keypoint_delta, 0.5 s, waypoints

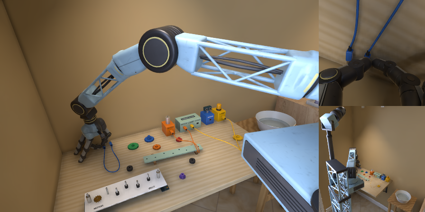R -355 576 778, -1 97 23, -77 13 -62, 0, tips 0 -12 173, 30 119 162, 0 10 176, -30 119 162. Camera 610, -3 43 90, 100 7 0

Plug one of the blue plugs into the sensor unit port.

R528510519491505493467501473t500489505i500506495m500506502r500502498
